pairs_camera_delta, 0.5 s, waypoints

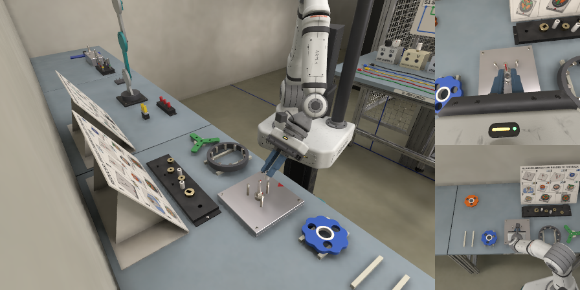R 149 76 783, -56 83 8, -56 -45 70, 13. Camera 619, -4 -82 -56

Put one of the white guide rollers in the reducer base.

position x=+4 y=+6 z=+1 rotation rx=+0.0 ry=-0.4 rz=-0.4 grip=-13
